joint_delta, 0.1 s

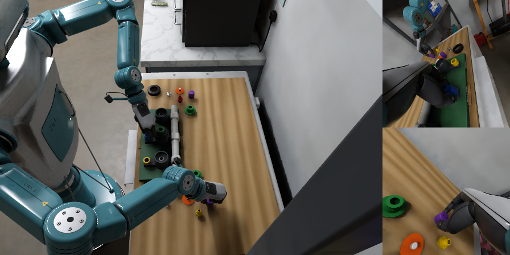R joints 103 41 -113 84 -118 45 -121, 639 -252 46, 0 0 -100, 100 1 0, 11, tips 16 28 124, 15 63 126, 6 45 63. L joints 112 27 -119 120 53 -37 59, 426 2 68, 2 -3 -100, -56 83 -3, 18, tips 15 -24 125, 16 -69 125, 6 -43 75. Torso joints 278. Base. Camera 526 -589 900, 6 60 -80, 100 -6 3

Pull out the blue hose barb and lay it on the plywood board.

R498499499499500499499489t501514496i502486496m500500500 L500500500499501501499491t500493500i500505500m500499500 B500500500
